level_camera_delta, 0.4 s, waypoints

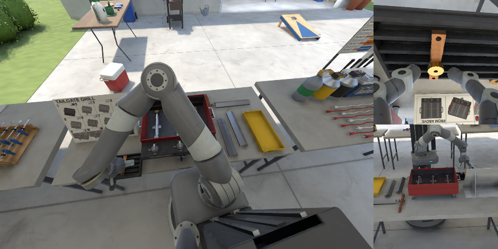R -369 708 226, -13 90 41, -98 -7 -16, 42, tips 0 -36 176, 30 119 162, 0 29 177, -30 120 161. Base. Head -15 55. Camera 774, 0 82 57, 100 0 0

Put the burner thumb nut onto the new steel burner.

R500504500500500500491t500505499i500504496m500491499r500503497 B500500500 E499500
